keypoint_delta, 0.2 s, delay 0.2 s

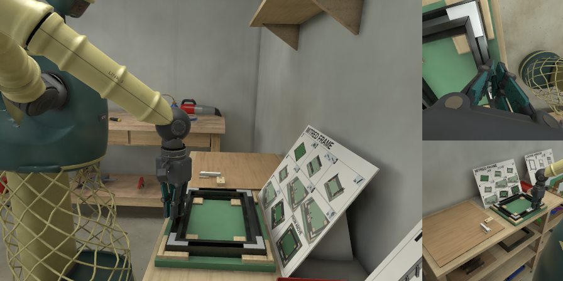R -89 363 662, 0 100 0, -86 0 52, 8. Camera 1294, 1 25 97, 100 -3 0

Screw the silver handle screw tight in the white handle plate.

R498501503499499493499499510
